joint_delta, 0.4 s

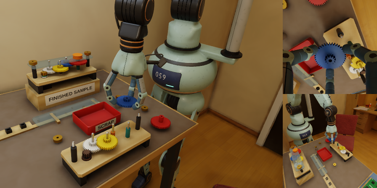R joints -11 30 107 -3 37 -8, 466 92 130, 0 -1 -100, 94 35 0, 54, tips 0 -34 146, 31 18 147, -30 18 146. Torso joints 304. Base. Camera 902 434 452, -73 -49 -48, -60 80 10

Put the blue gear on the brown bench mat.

R507434697490373505486t500513496i483490494m517491494 B500500500
